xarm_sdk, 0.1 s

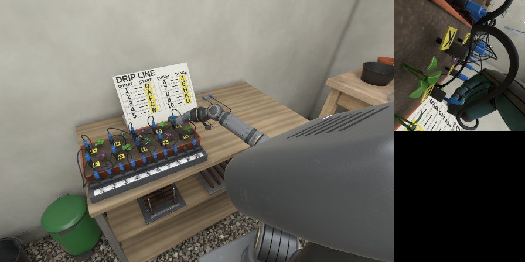R 689 78 979, 90 22 -37, -24 97 0, 7, tips 13 28 104, 17 48 106, 3 48 106. Base. Camera -78 302 1544, 71 -32 -63, -41 -91 0
arm.set_servo_cartesian([689.0, 78.3, 979.0, 180.0, 68.2, -166.2])
arm.set_gripper_position(79)
arm.move_thumb(12.6, 27.9, 104.2)
arm.move_index(17.2, 47.7, 105.6)
arm.move_middle(3.4, 48.1, 105.6)
base.move(0.0, 0.0, 0.0)

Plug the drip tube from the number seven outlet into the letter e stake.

arm.set_servo_cartesian([689.6, 77.9, 975.7, 180.0, 68.1, -166.1])
arm.set_gripper_position(0)
arm.move_thumb(14.8, 44.7, 98.2)
arm.move_index(16.7, 35.2, 100.7)
arm.move_middle(3.7, 41.9, 102.8)
